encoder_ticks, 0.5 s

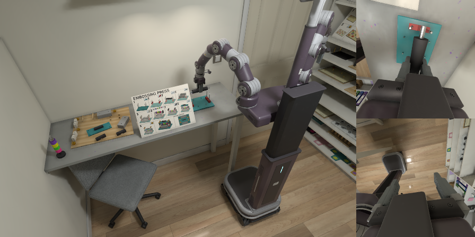R joints 59 11 0 117 0 52 -59, 231 -471 329, 0 0 -100, 0 -100 0, 94. L joints 16 40 21 81 0 39 74, 498 310 143, 0 0 -100, 100 0 0, 29. Torso joints 903. Base. Camera -843 912 1094, 73 -22 -65, -33 -94 -5
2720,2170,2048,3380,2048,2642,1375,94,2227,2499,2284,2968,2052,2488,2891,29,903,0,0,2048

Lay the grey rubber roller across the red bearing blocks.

2720,2170,2048,3380,2048,2642,1376,94,2227,2517,2290,2960,2053,2471,2890,0,903,0,0,2048
